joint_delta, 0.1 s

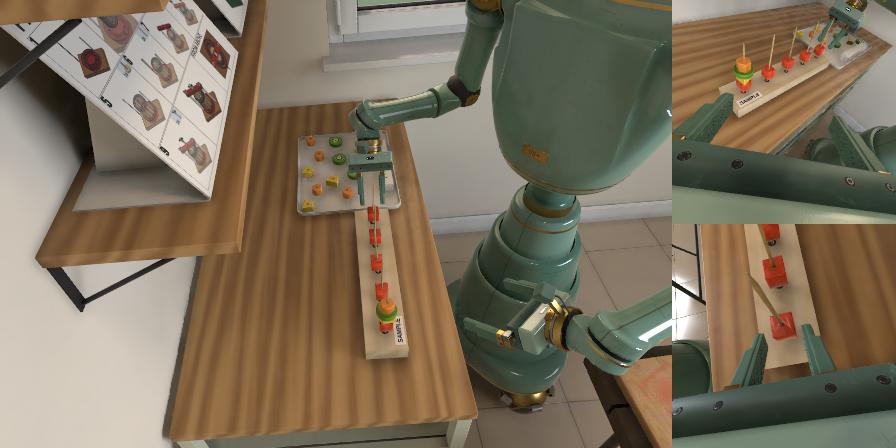R joints -7 11 17 105 79 -97 -37, 373 -276 855, 39 51 -77, 79 -61 0, 40. L joints 32 33 -28 76 128 -89 -55, 486 162 972, 5 -89 -45, -100 -5 0, 110. Torso joints 430. Camera 986 400 1719, -41 -56 -72, -77 64 -6

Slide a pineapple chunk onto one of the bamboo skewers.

R486512519521531477511500 L500500500501500500501500
